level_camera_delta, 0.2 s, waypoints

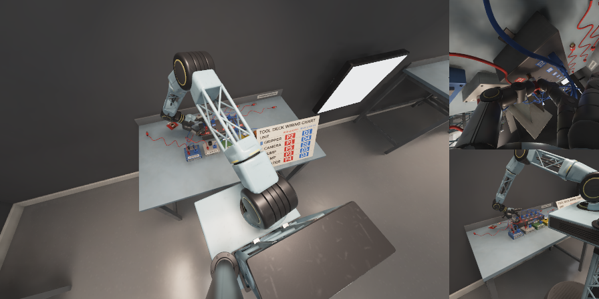R -151 855 703, 70 71 8, 35 -44 83, 6, tips 0 8 163, 30 125 156, 0 37 181, -30 127 155. Camera 1790, 0 85 53, 100 0 0

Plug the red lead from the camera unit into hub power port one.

R501503499500500500494t500504497i500501499m500489498r500500501
